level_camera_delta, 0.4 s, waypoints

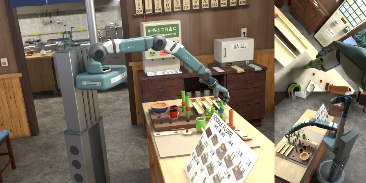R 485 615 1770, 0 100 0, 98 0 20, 19, tips 15 29 125, 24 61 126, 7 64 125. Base. Camera 736, -2 27 96, 100 8 0

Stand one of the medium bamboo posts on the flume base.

R500487500500500500483t501508498i500499500m499498499 B500500500
